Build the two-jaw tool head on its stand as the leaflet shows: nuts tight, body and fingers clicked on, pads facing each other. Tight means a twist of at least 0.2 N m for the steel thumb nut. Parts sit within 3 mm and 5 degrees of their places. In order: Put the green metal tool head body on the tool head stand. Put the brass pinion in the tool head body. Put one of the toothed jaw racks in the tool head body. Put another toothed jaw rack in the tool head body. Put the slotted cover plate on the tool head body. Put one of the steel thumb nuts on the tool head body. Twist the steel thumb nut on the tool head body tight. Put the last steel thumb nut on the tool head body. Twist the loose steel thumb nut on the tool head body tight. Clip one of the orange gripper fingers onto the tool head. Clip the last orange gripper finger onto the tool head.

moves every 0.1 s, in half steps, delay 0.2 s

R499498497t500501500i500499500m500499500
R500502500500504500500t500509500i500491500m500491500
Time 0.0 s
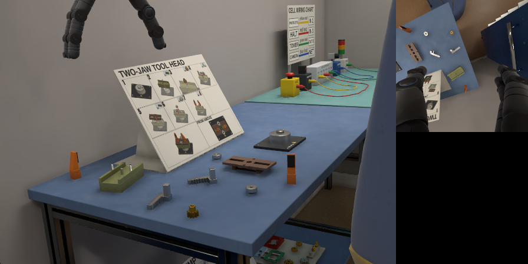C514 R459513467500600500415500448152t500408677i515590678m485590678e564423497

R496508507500508500500t500512500i500488500m500488500e499498497
R494514517500514500500t500511500i500489500m500489500e501492494
R492518525500520500500t500509499i500490499m500490499e499492493
R490526533500526500500t500507500i500489500m500489500e498494495
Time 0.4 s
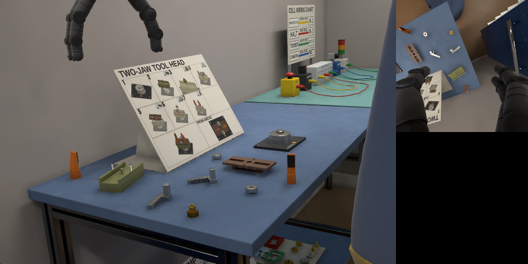C514 R458514468500600500413500451140t500418677i515580679m485580679e564423496

R488530537502530501500t500506500i500489500m500489500e498496495
R487530538502530501500t500506500i500489500m500489500e496500495
R487530538502530501500t500507500i500489500m500489500e496502495
R487530538499532502500t500507500i500489500m500489500e493504496
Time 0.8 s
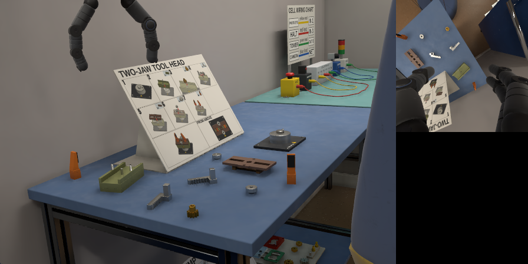C514 R456519475501600500406501467121t500426677i515569678m485569678e564421494

R487530538499532502500t500508500i500496500m500496500e491514504
R488530541502530501500t500508500i500496500m500496500e489518508
R487532543502530501500t500509500e487516504
R487534538502530501500t500499500i500496500m500496500e487520507
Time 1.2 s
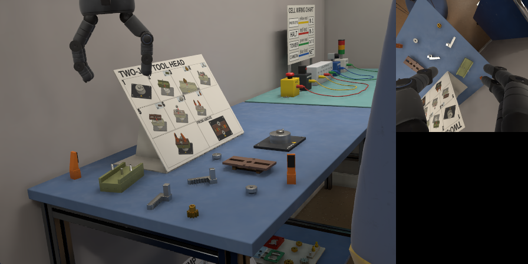C514 R453527485501600499400501493100t500435677i515558678m485558678e563421494

R488538537502530501500t500508500i500489499m500489499e486532515
R493548532502526501500t500499500i500499500m500499500e485542524
R493558528502520501500t500511500i500494500m500494500e485548528
R494566524502514501500t500500499i500505500m500505500e485550528
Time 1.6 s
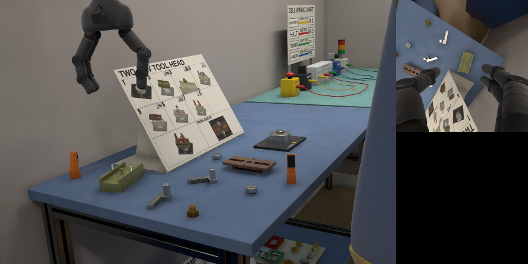C514 R450536494501600500401501516087t500441677i515551678m485551678e560425495

R494574521500512500500i500504500m500504500e485552526
R495572518499512502500e485552524
R496566516502510501500t500499500
R495552513502508501500
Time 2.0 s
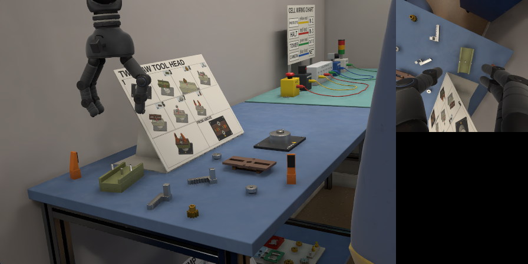C514 R449549499501600500403501526086t500444677i515553678m485553678e557435501

R496540507502506501500
R500522504502504501500
R500508500
hold
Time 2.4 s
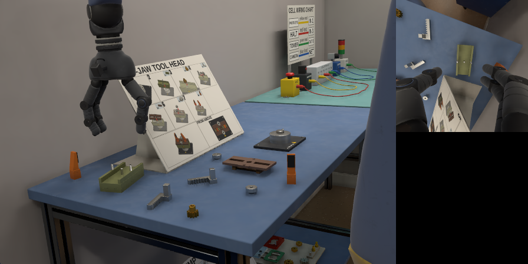C514 R448561503501600500405501532089t500443676i515555678m485555678e555444504

hold
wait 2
R502496496
R500494496
hold
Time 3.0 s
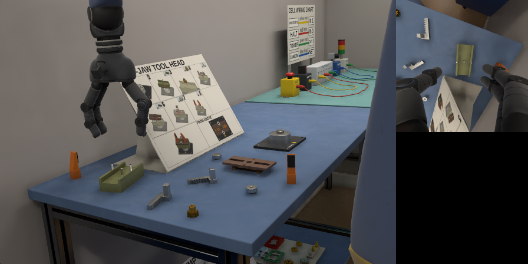C514 R448563503500600500406500533089t500443676i515555678m485555678e554445505

hold
R500500496t500501500i500499500m500499500
R499506497t500505500i500495500m500495500
R498514499
R496524498t500505500i500495500m500495500
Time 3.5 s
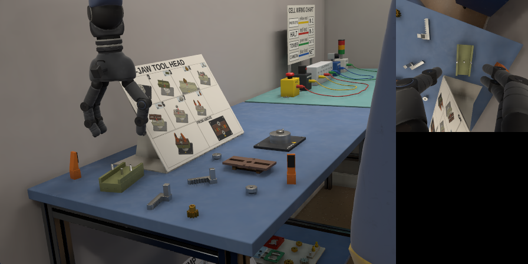C514 R448562503500600500406500533089t500443676i515555678m485555678e555444505

R494532499t500502500i500498500m500498500
R494540499t500510499i500492499m500492499e487528504
R496544498t500504500i500497500m500497500e487530504
R498544499500502500500t500511499i500491499m500491499e487534507
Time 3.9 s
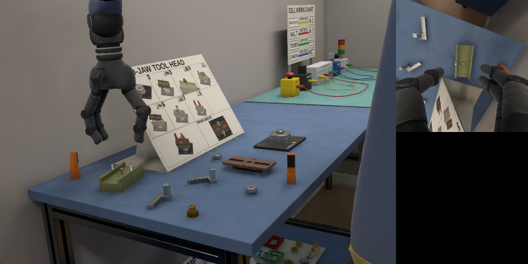C514 R447568503500600500405500533079t500449676i515550678m485550678e553448505

R498546499t500497501i500502501m500502501e489536508
R499546497e489536508
R502546496e490532506
R501540498t500497500i500502500m500502500e490532506
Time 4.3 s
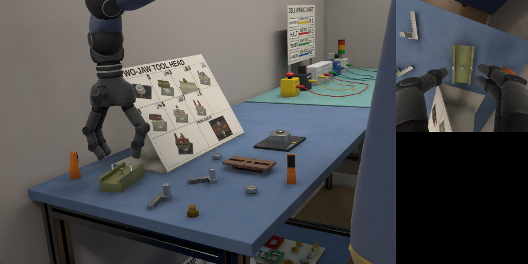C514 R447578503501600500406501534064t500457676i515544678m485544678e551454507

R499538497e490534506
R499528497e493528505
R499518497e495518502
R501508498
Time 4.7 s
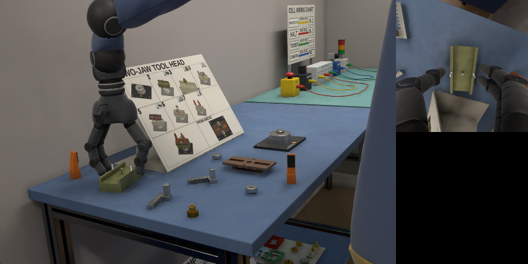C514 R447588503501600500406501534074t500451677i515548678m485548678e549460508

hold
hold
R499498497
Rt500504500i500496500m500496500
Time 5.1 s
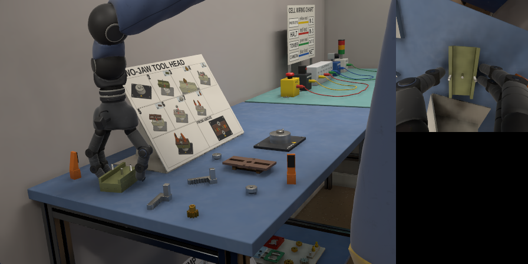C514 R447590503500600500406500534075t500451677i515548678m485548678e549462508

Rt500512500i500488500m500488500
Rt500512500
Rt500511500i500488500m500488500
Rt500506499i500495499m500495499
Rt500513496i500489497m500489497
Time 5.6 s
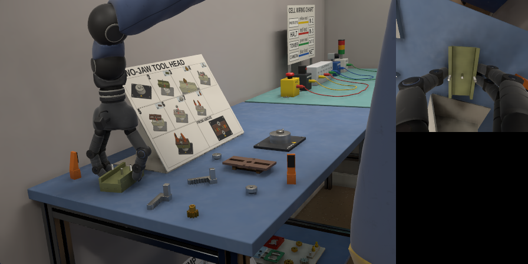C514 R446591503500600500406500534056t500461677i515539679m485539679e548462508

Rt500523493i500483495m500483495
Rt500524492i500482495m500482495
Rt500525492i500480495m500480495
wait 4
R502494496
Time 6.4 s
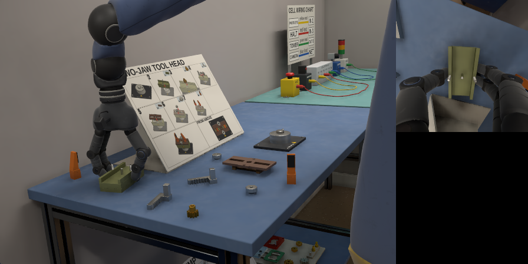C514 R446591503500600500406500534052t500463676i515537678m485537678e548462508

hold
R501494498
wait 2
R502484496
R502474496
R502462492500498500500
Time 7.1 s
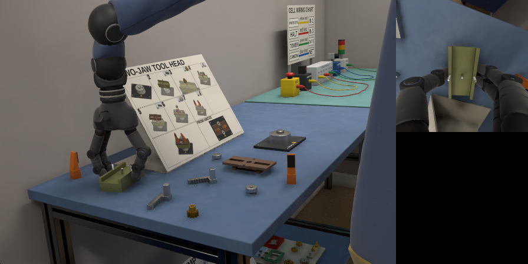C514 R447591503500600500406500534052t500463676i515537678m485537678e549462508

R504452488
R507442486500496500500e508468493
R510440485500494500500e511462492
R510444480500494500500e509466491
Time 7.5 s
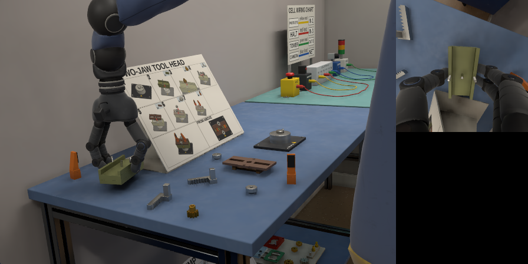C514 R447585502500600500405500533052t500463676i515537678m485537678e550458508

R509450482500494500500e506474492
R507462486e504482493
R505470489500496500500e501486494
hold
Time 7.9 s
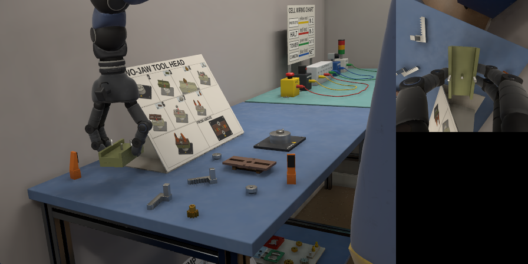C514 R449574499500600500404500529052t500463676i515537678m485537678e554449507

R500492496
hold
hold
R501494498
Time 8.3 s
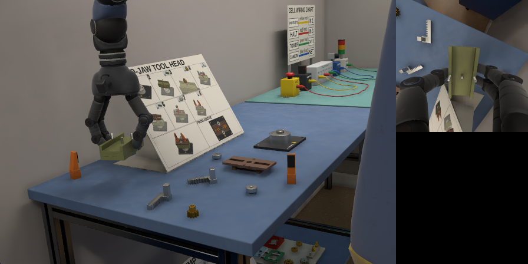C514 R450570498500600500404500527052t500463676i515537678m485537678e555447506

hold
R505492496500496500500
R513490491500492500500
R522486487500484500500
R533482483501476498500
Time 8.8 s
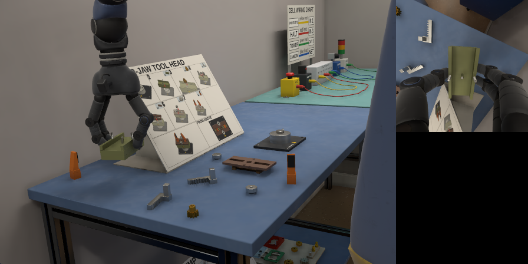C514 R450569497500600500403500525052t500463676i515537678m485537678e555447506

R540478480501472498500
R545478474500468500500e531470505
R549478474500466500500e534466504
R550476476498466499500e534468504
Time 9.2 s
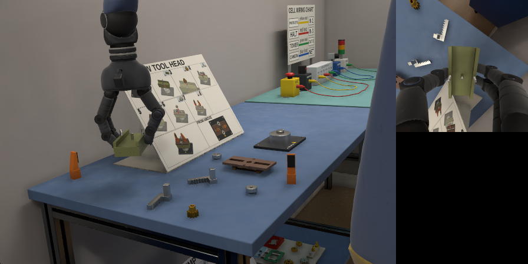C514 R458566494500600500400500507052t500463676i515537678m485537678e560442508

R547478483498466499500e533472506
R546482494498464499500e534476508
R546488506501464498500e534480508
R545490516501466498500e536482509
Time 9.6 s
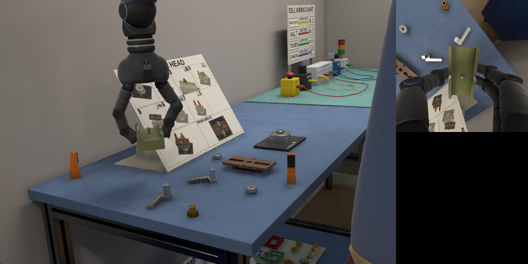C514 R468563490500600500402500480052t500463676i515537678m485537678e568434509

R545494521498466499500e536482509
R546492524498466499500
R545492521500466500500
R545494521500466500500
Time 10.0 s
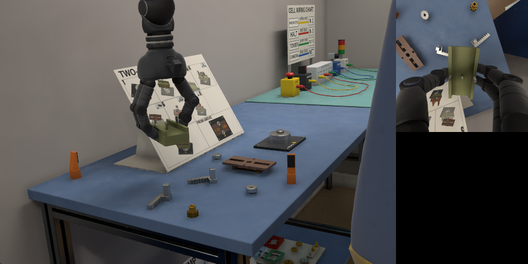C514 R479562494500600500411500455052t500463676i515537678m485537678e577429511

R545494521501464498500
R546492524501464498500e536482505
R545492521500466500500e537482503
R547494522500466500500e538484506
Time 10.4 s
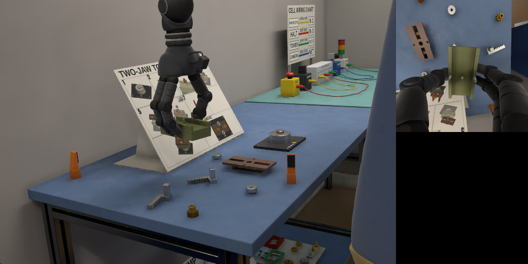C514 R487562499500600500423500436052t500463676i515537678m485537678e586425513

R545494521500466500500e536486505
R545494523500466500500e534488504
R543494522501466498500
R539492520501470498500
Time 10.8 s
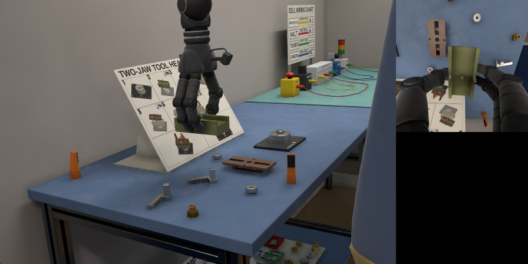C514 R498561504500600500443500418052t500463676i515537678m485537678e595421514

R533494515500476500500
R524494510500482500500e525506513
R515494505500488500500e516512513
Re507508508
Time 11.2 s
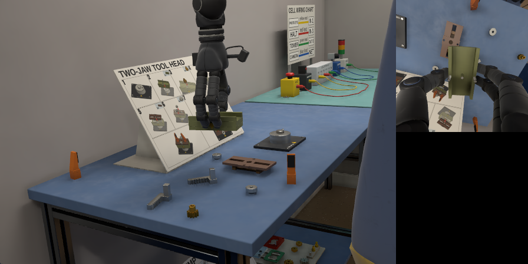C514 R507561509500600500465500406052t500463676i515537678m485537678e602418515

hold
R498494495503500499500
hold
R499494497500500500500
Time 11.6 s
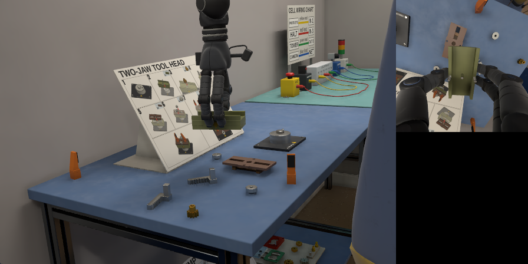C514 R508561510500600500468500405052t500463676i515537678m485537678e605419516

R505496503500496500500
R512498511500490500500e514516516
R520498519500484500500e527528530
R527498530500476500500e535524529
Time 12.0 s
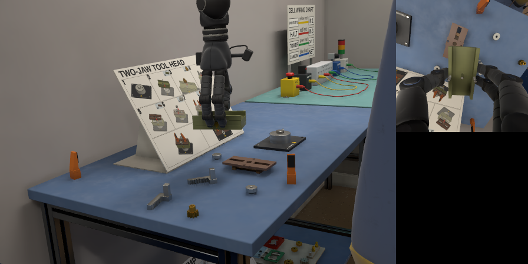C514 R509561511500600500470500404052t500463676i515537678m485537678e605419516

R535496538500470500500e541522525
R541496543500466500500e549530532
R543498547500462500500e550524525
R543500547502462501500e547528526
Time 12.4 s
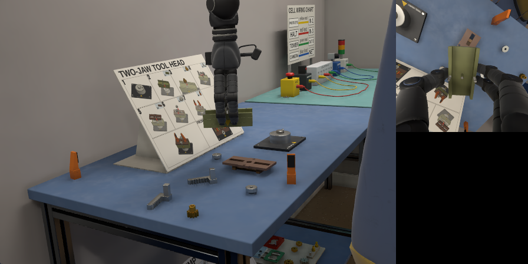C514 R515561519500600500489500401052t500463676i515537678m485537678e612423522

R542500546503464499500e547532526
R543500549501464498500e545526521
R543500549500462500500e547532522
R543498547500462500500e548528520
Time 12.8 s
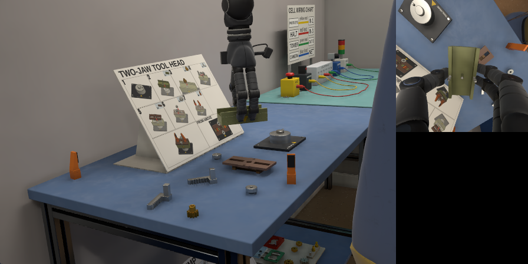C514 R524562528500600500514500401052t500463676i515537678m485537678e624429527

R543498547500462500500e545528518
R543498547503464499500e545534521
R543500547503464499500
R542500546500462500500
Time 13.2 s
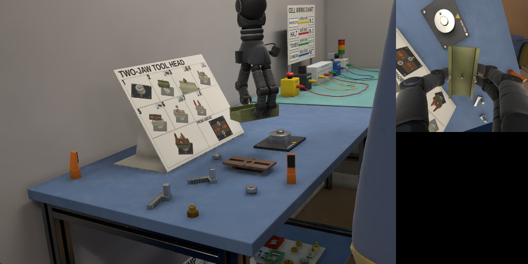C514 R534563541500600499545500411052t500463676i515537678m485537678e635434531

R541504548500462500500e542534515
R544510550503464499500e542542519
R545520552503468499500e534530513
R540526550500472500500e523518507
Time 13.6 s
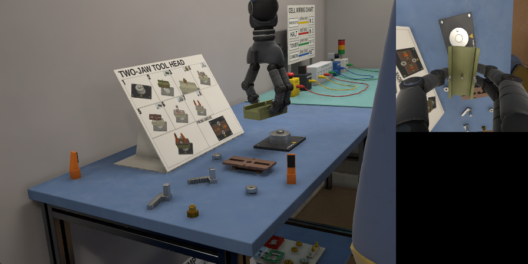C514 R544565552500600500568500427052t500463676i515537678m485537678e644440534

R535528542500476500500e521528511
R528522532502482501500e523542516
R520514519503490499500e520540514
hold
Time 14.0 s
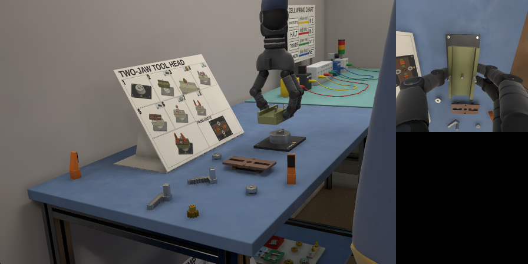C514 R552572562500600499582500442052t500463676i515537678m485537678e651445536

hold
R497492496500500500500
hold
hold
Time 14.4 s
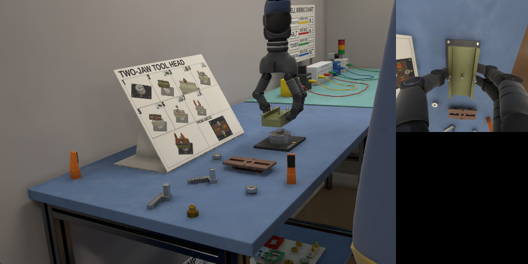C514 R554573564500600500583500445052t500463676i515537678m485537678e654450538

hold
hold
R497494496
hold
hold
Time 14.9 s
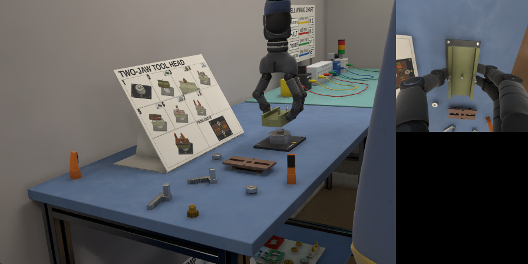C514 R554574564500600500583500445052t500463676i515537678m485537678e654450538

hold
R501500498
R500506500
R502512501
R503514504
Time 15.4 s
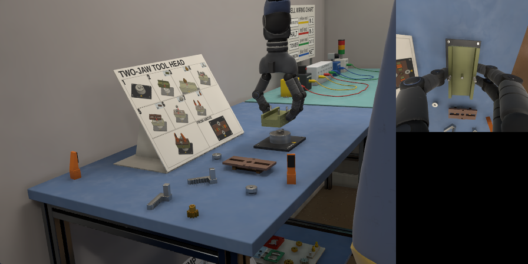C514 R554574564500600500583500445052t500463676i515537678m485537678e654450538

R504512502
R502506501
R501500498
hold
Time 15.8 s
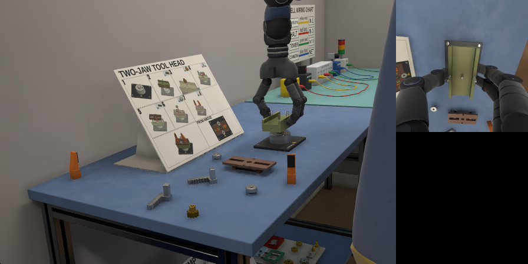C514 R554578566500600500583500445052t500463676i515537678m485537678e653453539

hold
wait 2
R499496497
hold
R499498497
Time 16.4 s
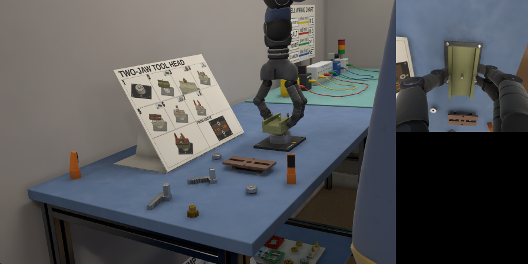C514 R555579566500600500583500445052t500463676i515537678m485537678e653453539

R499498497
R499498497
R497498496
R497500496
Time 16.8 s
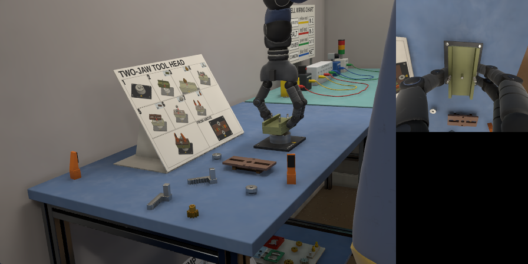C514 R555580566500600500583500445052t500463676i515537678m485537678e653454540

R499500497
R499498497
R499498497
R499500497
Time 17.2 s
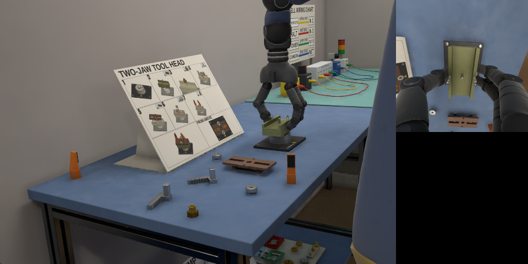C514 R554581566500600500583500445052t500463676i515537678m485537678e653454540

R499500497
R499500497
R499498497
R499498497
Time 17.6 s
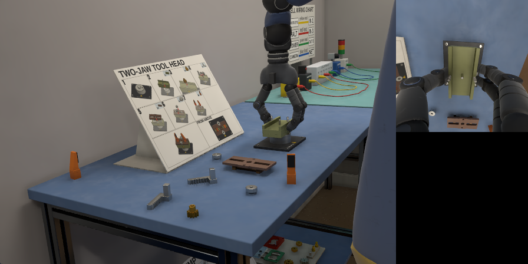C514 R555582566500600500583500445052t500463676i515537678m485537678e653455540

R499500497
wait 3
R499502497
R499506497
R499508497
R499510497
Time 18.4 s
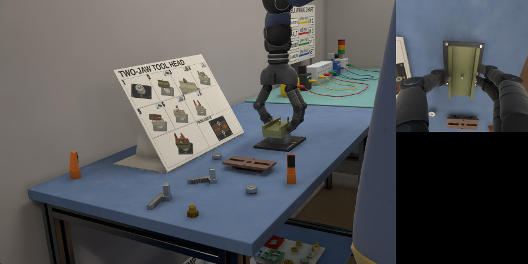C514 R555582566500600500583500445052t500463676i515537678m485537678e653455540

Rt500523494i500479495m500479495
R499510497
R499512497
hold
Rt500524493i500480495m500480495
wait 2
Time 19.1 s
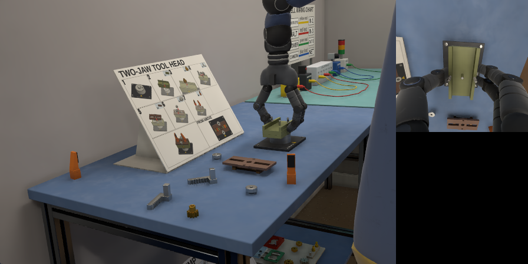C514 R555583566500600500583500445052t500464676i515538678m485538678e652456540

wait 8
R499510497
R499508497
hold
hold
hold
hold
hold
hold
R499504497
R499500497
R499498497
R497496496
R497494496
hold
hold
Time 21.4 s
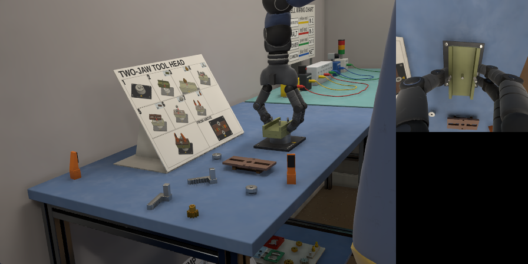C514 R555582566500600500583500445052t500464676i515538678m485538678e653455540

hold
hold
R499494497
R499492497
R497490496
hold
R497490496
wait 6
R497492496t500515496i500483497m500483497
Rt500503503i500500503m500500503
Rt500475508i500526506m500526506
Rt500451502i500547501m500547501
Rt500451498
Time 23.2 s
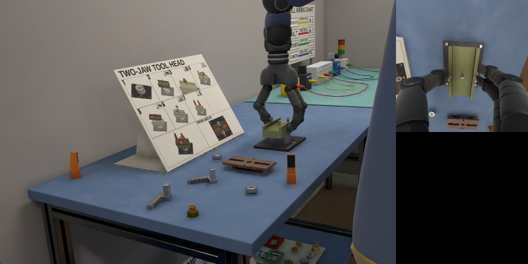C514 R555582566500600500583500445053t500463677i515538679m485538679e653455540

hold
Rt500487496i500514496m500514496
Rt500494498
hold
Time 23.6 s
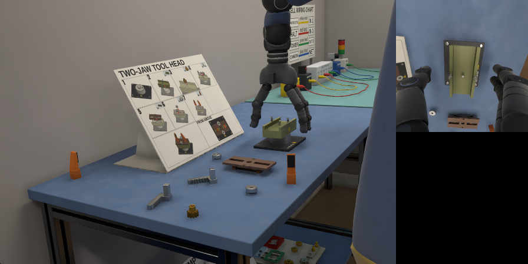C514 R554582566500600500583500445146t500414679i515582680m485582680e653455540

Rt500496498
R499488497t500508500i500492500m500492500
R499472497t500512500i500488500m500488500
R500452496t500512500i500489500m500489500
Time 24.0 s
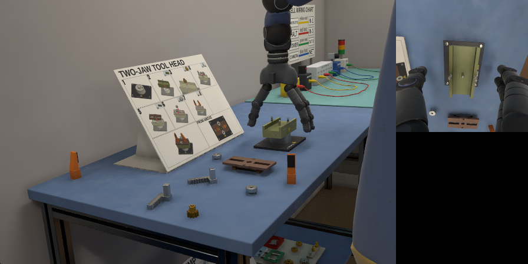C514 R554582566500600500583500445152t500408677i515590678m485590678e653455540

R497438492t500509499i500490499m500490499
R489440477500508500500t500507500i500489500m500489500e497472489
R476452459500520500500t500506500i500489500m500489500
R467468442500530500500t500506500i500488500m500488500
